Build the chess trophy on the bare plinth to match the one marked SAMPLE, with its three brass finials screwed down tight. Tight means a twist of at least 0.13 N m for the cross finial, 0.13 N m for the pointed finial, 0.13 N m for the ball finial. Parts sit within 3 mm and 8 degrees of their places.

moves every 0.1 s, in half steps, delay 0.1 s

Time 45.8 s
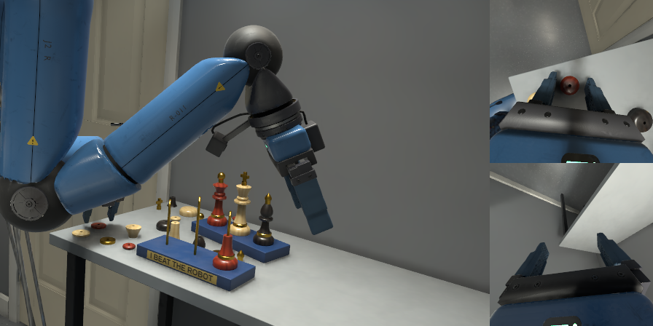C511 R529549415545589507490497599094e440545400 L412613570475588540585500553055e380545483

L500514500500500500460
L500506500500500500460
L500504500500500500460
hold
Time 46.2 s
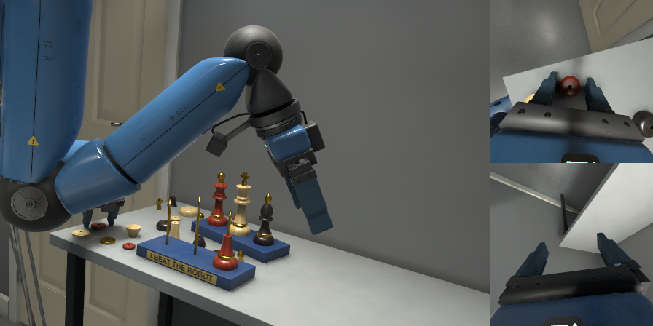C511 R529549415545589507490497599094e440545400 L412615570475588540585500553043e380545483

L500500500500500500460
L500500498500500500490
L500500500500500500490
L500500500500500500490
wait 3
L500486500
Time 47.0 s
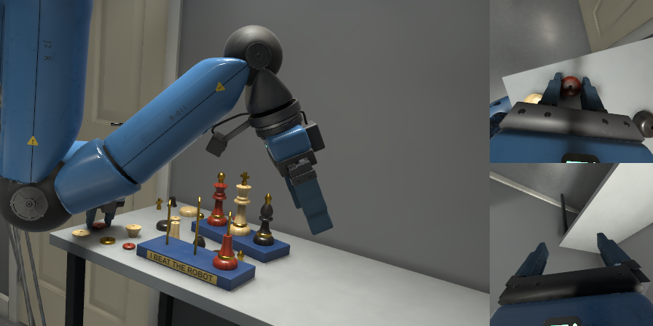C511 R529549415545589507490497599094e440545400 L412615570475588540585500553038e380545483

L502472498
L511452490500504500500
L524434483500508500500
L545426472500516500500
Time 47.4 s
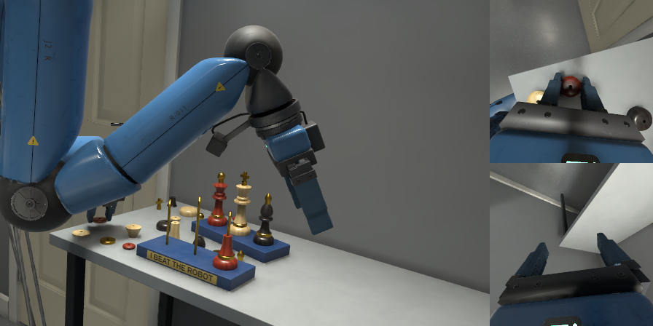C511 R529549415545589507490497599094e440545400 L413607568476588541586499551038e378545481

L563428459498522500500
L574432451498526502500
L578438449500528500500
L580444449500528500500
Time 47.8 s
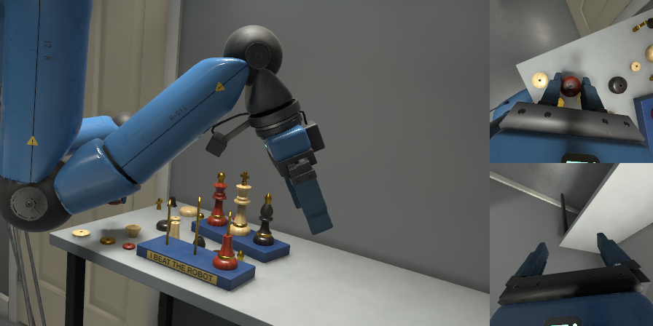C511 R529549415545589507490497599094e440545400 L427591559483588544593500536038e376545483

L583446446498528500500
L585450444498530500500
L587452444500530498500
L587456442500532498500
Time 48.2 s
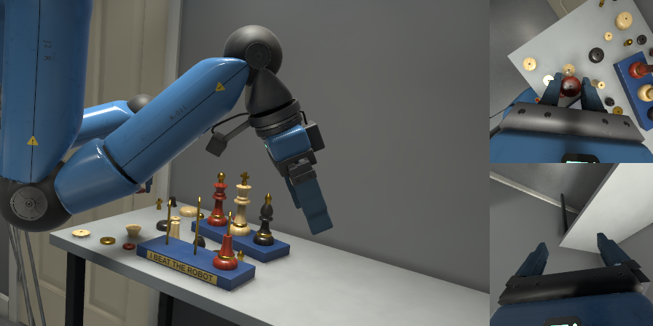C511 R529549415545589507490497599094e440545400 L445580547493588547599500515038e379545487

L589458441498532500500
L591462441498532500500
L591464441500532500500
L593468439500532500500
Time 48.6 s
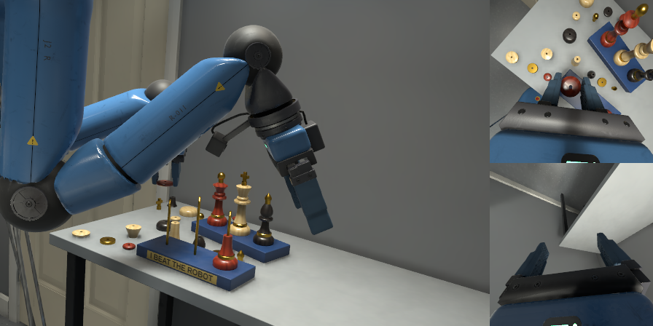C511 R529549415545589507490497599094e440545400 L465571534504588547600500491038e390545490

L592472437498532500500
L594478437498534498500
L592486437500534498500
L587500440500530498500
